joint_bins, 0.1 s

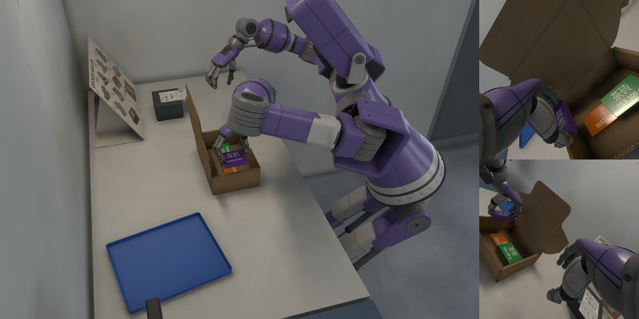R joints 61 69 -11 107 95 -72 -23, 501 -303 204, 12 12 -98, 69 70 17, 55, tips 15 12 125, 21 82 125, 4 82 125, -12 82 122. L joints 137 11 -109 118 73 -98 120, 436 15 132, -7 21 -98, -95 -32 0, 66, tips 15 -5 125, 21 -88 126, 4 -85 125, -12 -82 122. Torso joints 383. Base. Camera 326 1160 1063, 6 -77 -64, -100 -7 0

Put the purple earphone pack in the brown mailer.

128 128 128 128 128 128 128 144 128 128 128 128 128 128 128 128 128 128 128 128 122 120 126 118 125 129 128 137 128 128 128 128 128 128 128 128 128 128 128 128 128 128 128 128
